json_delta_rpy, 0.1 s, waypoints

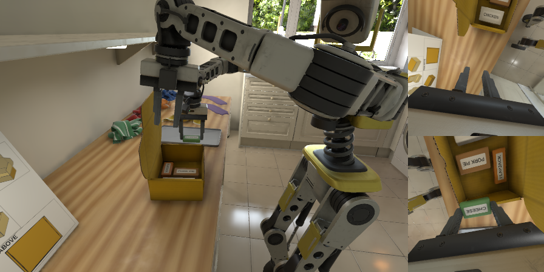R 476 -99 119, 0 -1 -100, 100 0 0, 64. L 519 242 306, 11 0 -99, -99 1 -11, 30. Base. Camera 448 740 487, -2 -92 -40, -100 1 2

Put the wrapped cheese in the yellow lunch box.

{"right": {"position": {"x": 9.6, "y": 24.0, "z": -27.0}, "rotation": {"roll": 0.4, "pitch": 0.0, "yaw": -1.8}, "grip": 0.55}, "left": {"position": {"x": 0.3, "y": -0.3, "z": -0.3}, "rotation": {"roll": 0.0, "pitch": 0.0, "yaw": -0.3}}}
